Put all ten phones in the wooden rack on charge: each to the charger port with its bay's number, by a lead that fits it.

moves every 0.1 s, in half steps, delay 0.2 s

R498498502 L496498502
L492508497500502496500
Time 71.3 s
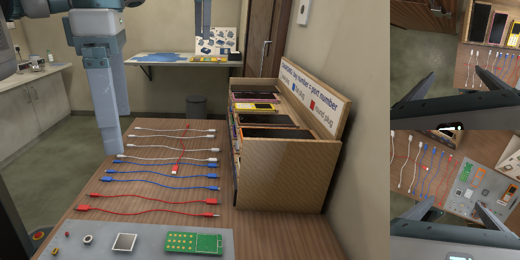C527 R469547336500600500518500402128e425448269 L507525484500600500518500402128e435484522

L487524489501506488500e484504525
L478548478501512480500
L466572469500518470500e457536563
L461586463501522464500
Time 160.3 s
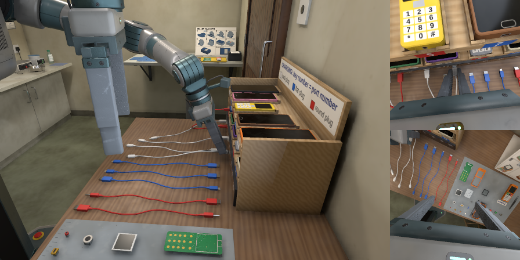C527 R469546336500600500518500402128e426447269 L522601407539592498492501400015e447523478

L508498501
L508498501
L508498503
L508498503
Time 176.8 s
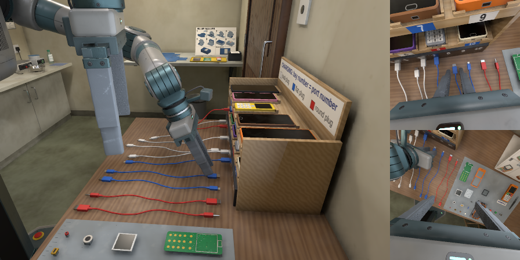C527 R469547336500600500518500402128e426448269 L510601382542591497492501400027e447527462

L504508500
L504510502
L504510502
L504512502
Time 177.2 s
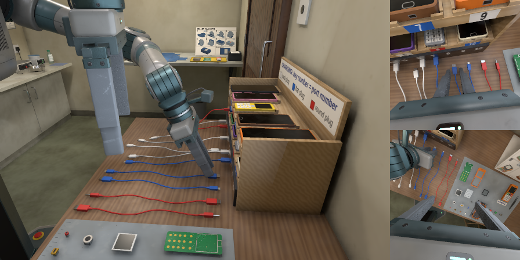C527 R469547336500600500518500402128e426448269 L511602382542591497492501400027e447528461

L502510502
L502510502
L500508502
L498506502
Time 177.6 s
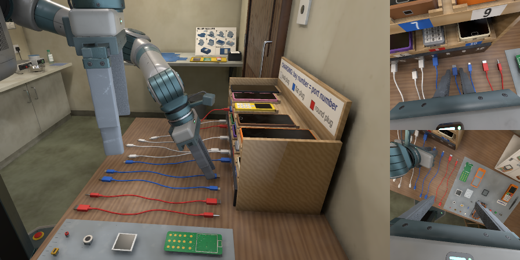C527 R469547336500600500518500402128e426448269 L512604382542591497491501400027e447529461

L498504502
L498504502
hold
hold
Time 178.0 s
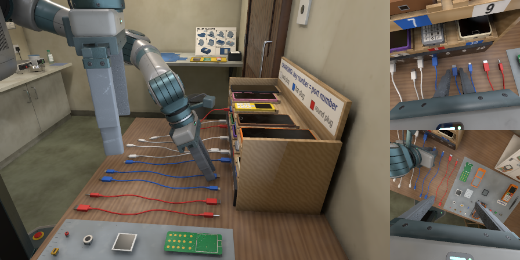C527 R469547336500600500518500402128e426448269 L512605382542591497492501400027e446530460

hold
hold
L496500500500500500473
hold
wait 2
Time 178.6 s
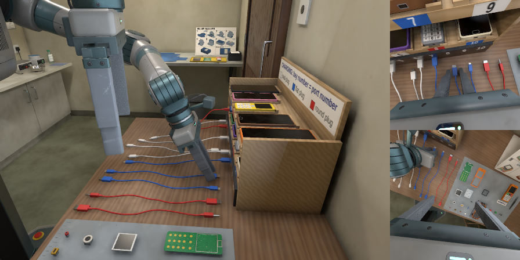C527 R469547336500600500518500402128e426448269 L512605382542591497491500400015e446530460

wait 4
L492478503
L488456505
L482426505
L476408504e515450519
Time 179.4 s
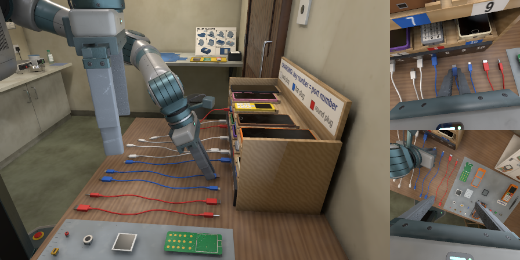C527 R469547336500600500518500402128e426448269 L511605382542591497492501400015e446530460

L472394504
L467386506
L464384505
L457382507e515438519
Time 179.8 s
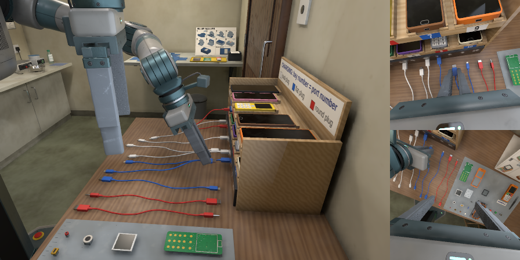C527 R469546336500600500518500402128e426447269 L508591382542591497491500400015e448524464

L453382507
L451382508
L447384508
L445386508e507436511
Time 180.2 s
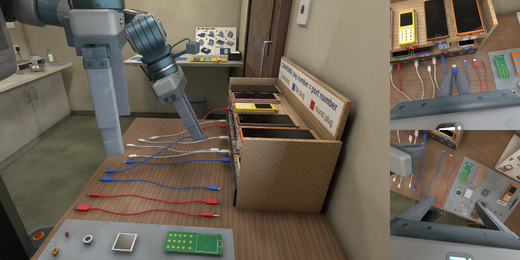C527 R469547336500600500518500402128e426448269 L502573383542591497491500400015e451514468

L443386510
L443386512
L445386518
L446382526
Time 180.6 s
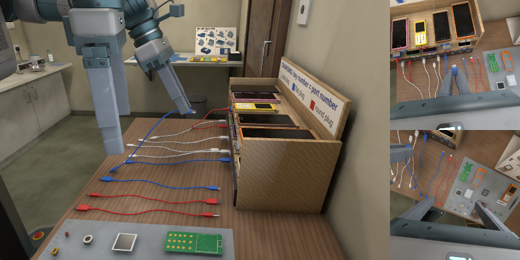C527 R469546336500600500518500402128e426448269 L494555384542591497491500400015e452505470

L447380536e498410532
L446380548e493394544
L447386560e486390557
L451400570e477388568
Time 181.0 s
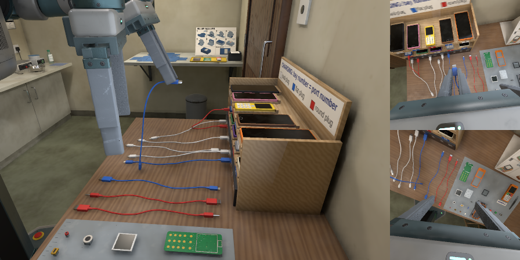C527 R469547336500600500518500402128e426447269 L486538388542591497491500400015e452494473

L458424577
L465446586e474442582
L475470596
L482484611
